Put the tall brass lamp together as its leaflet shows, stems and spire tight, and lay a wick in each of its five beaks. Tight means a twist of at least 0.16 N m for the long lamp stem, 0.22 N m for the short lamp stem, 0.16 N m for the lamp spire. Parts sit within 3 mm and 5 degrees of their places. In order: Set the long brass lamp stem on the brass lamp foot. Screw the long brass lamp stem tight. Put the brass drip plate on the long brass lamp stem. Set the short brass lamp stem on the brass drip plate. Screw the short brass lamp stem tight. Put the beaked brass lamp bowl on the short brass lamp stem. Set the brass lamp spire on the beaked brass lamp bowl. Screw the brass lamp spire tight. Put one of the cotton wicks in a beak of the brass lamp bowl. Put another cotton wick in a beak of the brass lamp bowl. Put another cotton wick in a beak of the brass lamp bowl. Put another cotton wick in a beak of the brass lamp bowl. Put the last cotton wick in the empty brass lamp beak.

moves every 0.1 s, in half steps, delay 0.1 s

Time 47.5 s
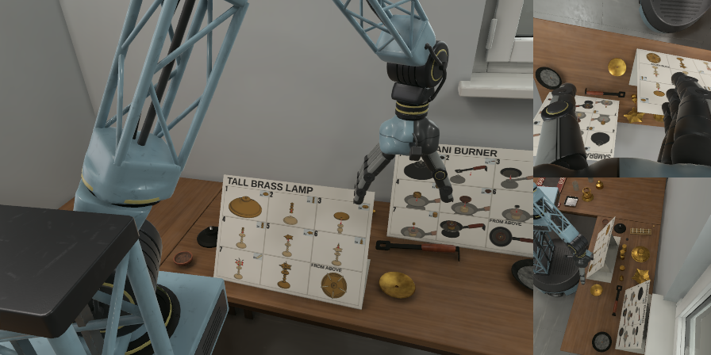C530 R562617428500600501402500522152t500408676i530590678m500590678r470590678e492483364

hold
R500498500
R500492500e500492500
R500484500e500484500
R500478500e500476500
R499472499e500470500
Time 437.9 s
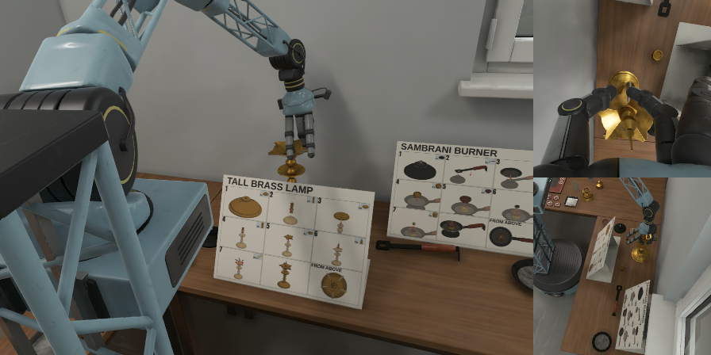C530 R521633533520598494474499403014t500480676i530619662m500517678r470624657e441500468

Rm500501500
hold
hold
R501502499
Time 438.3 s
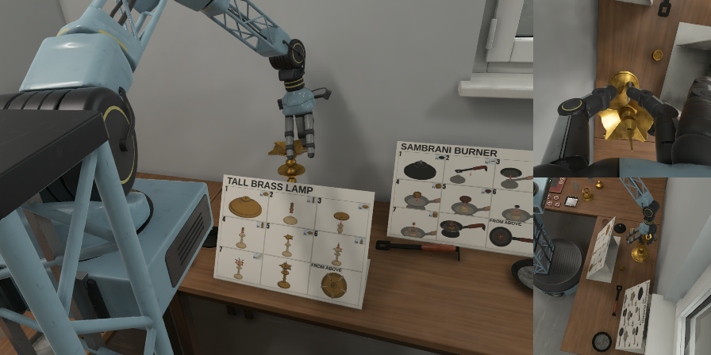C530 R521633533520598494474499403015t500480676i530619662m500518678r470624657e441500468

hold
R503500500
R503500500
R504500499m500500501
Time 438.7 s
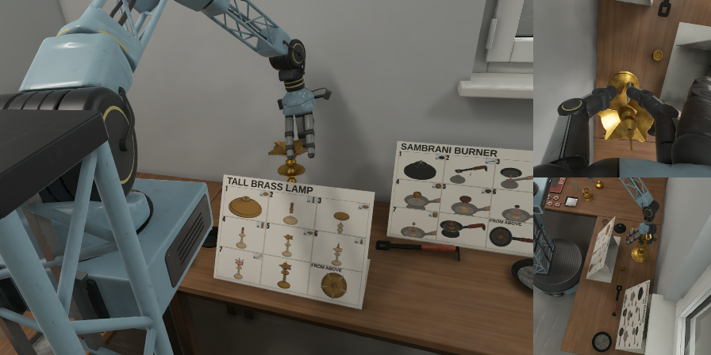C530 R521633533520598494474499403015t500480676i530619662m500518678r470624657e442500468

hold
hold
R503500500
hold
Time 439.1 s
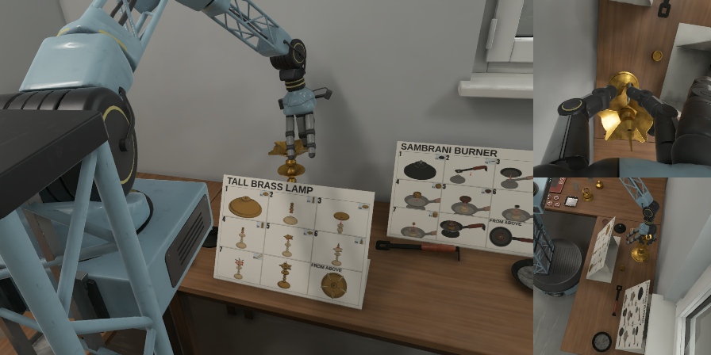C530 R521633533520598494474499403014t500480676i530619662m500517678r470624657e442500468

hold
R500502500
Rm500501500
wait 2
R500500500
R499498499m500501501
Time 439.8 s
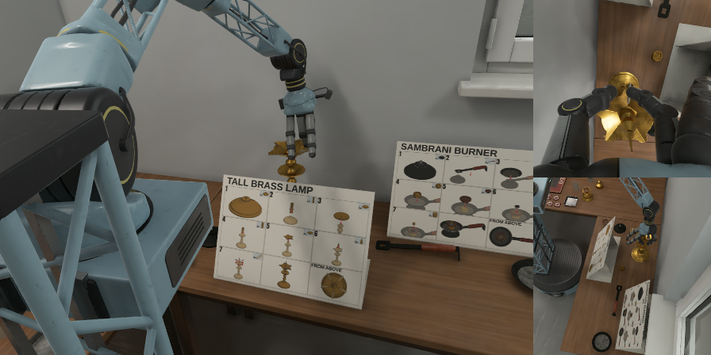C530 R522633533520598494474499403014t500480676i530619662m500517678r470624657e442500468

R497498497
R496500496
R496502496
R497502497m500499499
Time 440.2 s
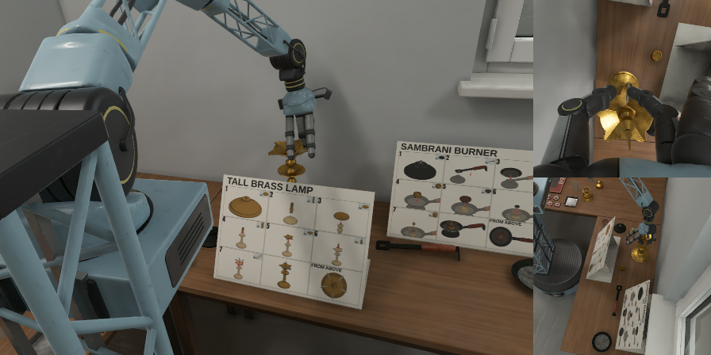C530 R521633532520598494474499403016t500480676i530619662m500518679r470624657e442499468

hold
R500502500
hold
R501504499
hold
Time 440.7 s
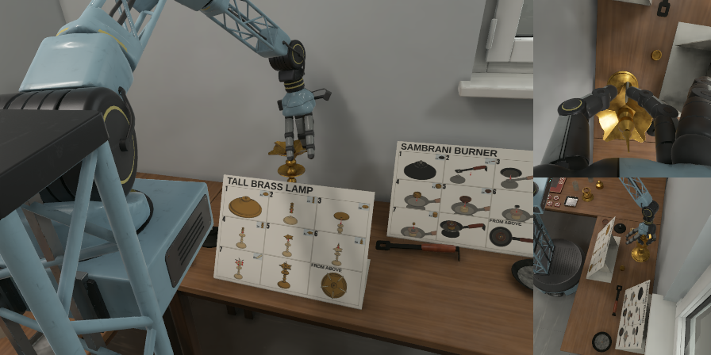C530 R521633532520598494474499403014t500480676i530619662m500517678r470624657e441499468

R500500500
hold
hold
hold
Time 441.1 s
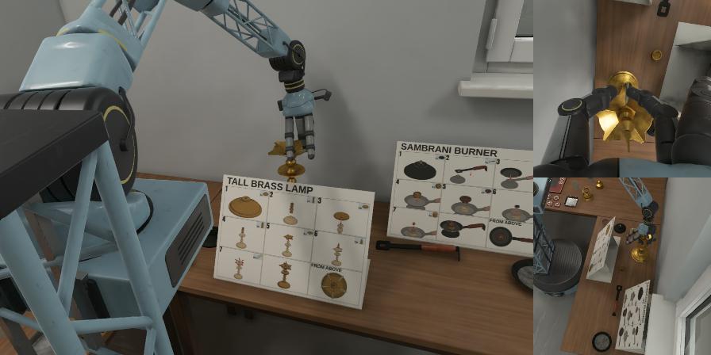C530 R521634532520598494474499403014t500480676i530619662m500517678r470624657e441500468

hold
hold
R501502501
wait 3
Rm500501501
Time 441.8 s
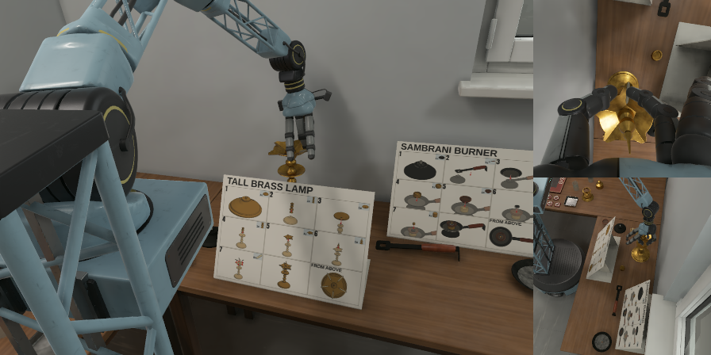C530 R521634532520598494474499403014t500480676i530619662m500517678r470624657e441500468

hold
hold
R501500499
R504500499
